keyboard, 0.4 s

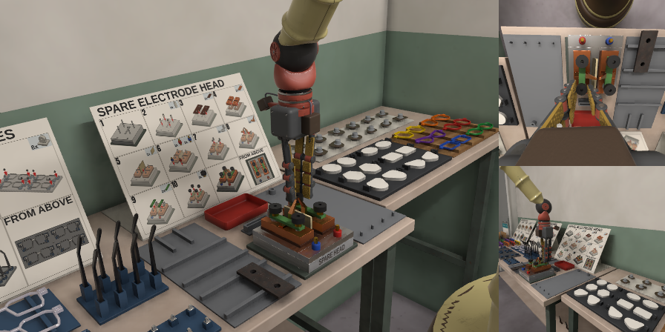R 74 418 875, 0 100 0, -70 0 -71, 23. Base. Camera 1342, -2 38 92, 100 5 0

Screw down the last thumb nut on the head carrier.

> e1 z15
